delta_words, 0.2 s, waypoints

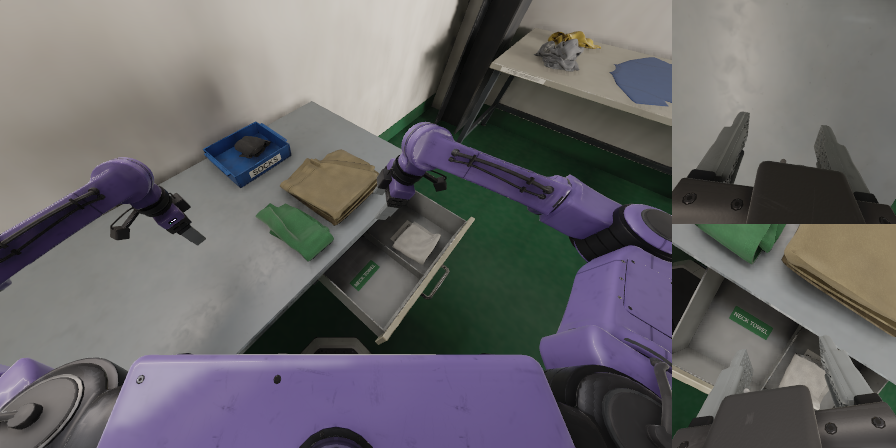R 122 482 377, -25 96 9, 1 -9 100, 70. L -394 524 314, 5 100 5, 73 0 -68, 68. Base. Head 0 57. Camera 1454, 0 84 54, 100 0 0

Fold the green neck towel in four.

R right 0 L right 45 down 6 away 25 tipnear 3 tipleft 2 open 4 B500500500
